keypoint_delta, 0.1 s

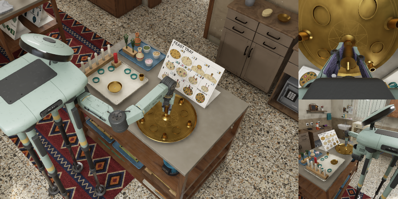R 119 1497 1134, 0 100 0, -97 0 23, 24. Base. Camera 2377, 0 78 63, 100 -1 0

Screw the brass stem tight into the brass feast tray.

R500500500488500497512499502 B500500500
